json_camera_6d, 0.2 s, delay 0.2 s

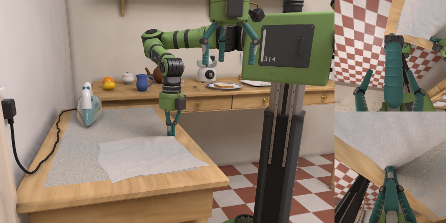R 12 77 917, -2 97 23, -100 0 -8, 2. L 135 -110 606, -1 96 26, -85 -14 50, 102. Camera 328, 1 -96 -26
{"right": {"position": [0.012, 0.077, 0.917], "rotation": [0.075, 0.230, -0.970, -0.997, -0.003, -0.078], "gripper": 0.002}, "left": {"position": [0.135, -0.110, 0.606], "rotation": [-0.519, 0.222, -0.826, -0.855, -0.142, 0.499], "gripper": 0.102}}

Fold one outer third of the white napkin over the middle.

{"right": {"position": [0.010, 0.079, 0.916], "rotation": [0.076, 0.231, -0.970, -0.997, -0.003, -0.078], "gripper": 0.002}, "left": {"position": [0.134, -0.110, 0.606], "rotation": [-0.519, 0.223, -0.825, -0.855, -0.141, 0.499], "gripper": 0.102}}
